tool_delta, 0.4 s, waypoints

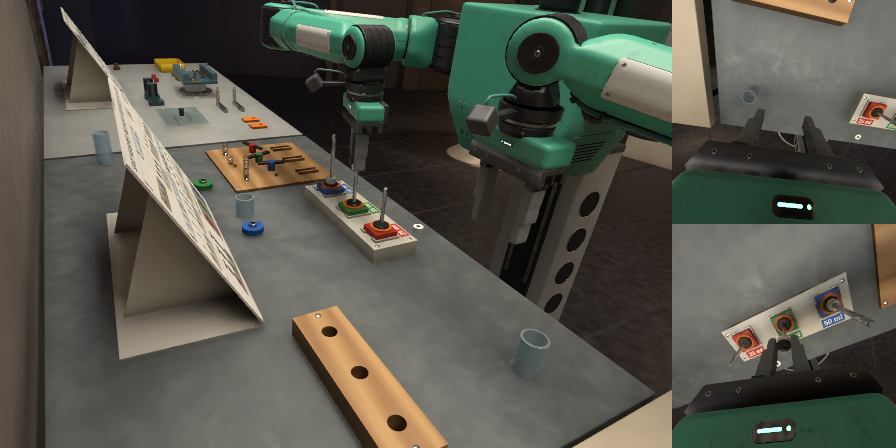R 64 323 852, 0 100 0, -23 0 97, 20. L 229 269 531, 0 100 0, -47 0 88, 57. Base. Camera 453, 3 48 88, 100 -7 0

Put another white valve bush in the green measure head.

R500499558500499500480 L500501500500499500500 B500500500
